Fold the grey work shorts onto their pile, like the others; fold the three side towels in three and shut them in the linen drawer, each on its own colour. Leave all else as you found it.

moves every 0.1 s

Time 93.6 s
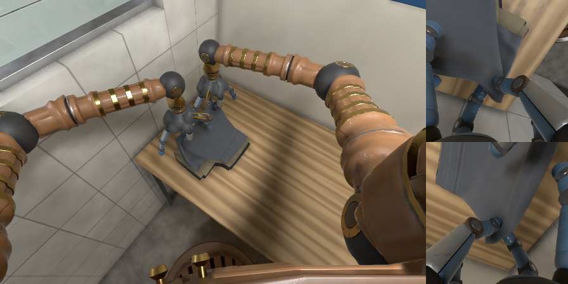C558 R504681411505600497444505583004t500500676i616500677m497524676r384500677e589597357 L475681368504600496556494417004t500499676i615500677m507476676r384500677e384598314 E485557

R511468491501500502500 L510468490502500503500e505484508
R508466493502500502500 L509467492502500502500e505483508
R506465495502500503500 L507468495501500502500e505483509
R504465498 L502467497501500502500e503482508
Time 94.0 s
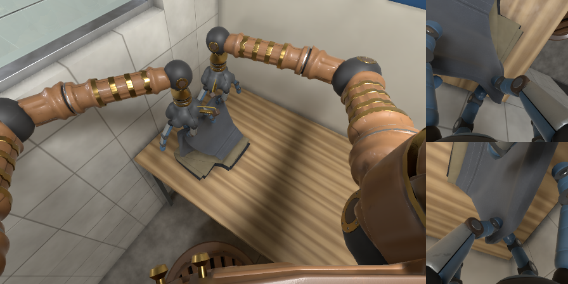C558 R508667409501600500444500583004t500501676i616500677m497525676r384500677e598592355 L479667366501600499556499417004t500499676i615500677m507476676r384500677e386590318 E485557

R502465500500501501500 L499466498e501482505
R499466501 L497465499e499483503
R498468501 L496467499e498484502
R498474500 L497474499
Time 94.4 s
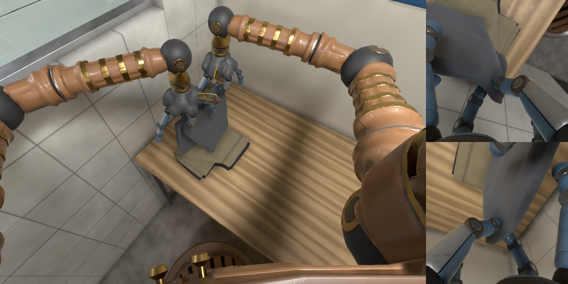C558 R508653409499600500444499583004t500501676i616500677m497525676r384500677e599586356 L478652366500600500556500417004t500499676i615500677m507476676r384500677e385582319 E485557

R499479500 L498481500
R499489500 L499491499
L499497498
R500498499
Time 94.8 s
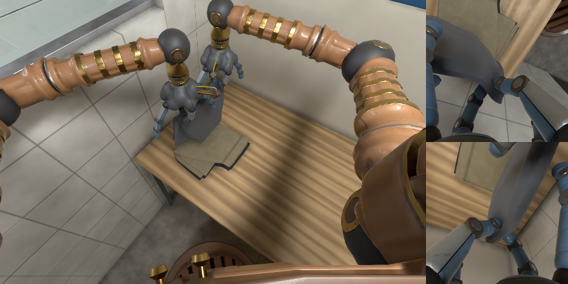C558 R508648409500600500444500583004t500501676i616500677m497525676r384500677e599583357 L478647366500600500556500417004t500499676i615500677m507476676r384500677e385580320 E485557

R500498499
hold
hold
hold
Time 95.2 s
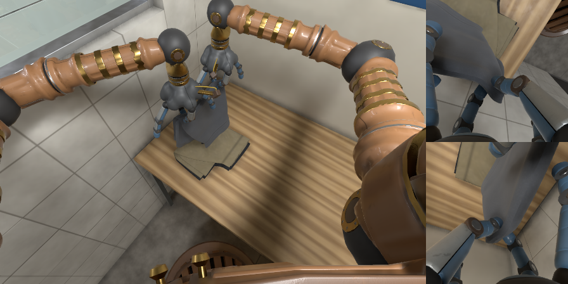C558 R508648409500600500444500583004t500501676i616500677m497525676r384500677e599583357 L478647366500600499556500417004t500499676i615500677m507476676r384500677e385580320 E485557

hold
hold
hold
hold
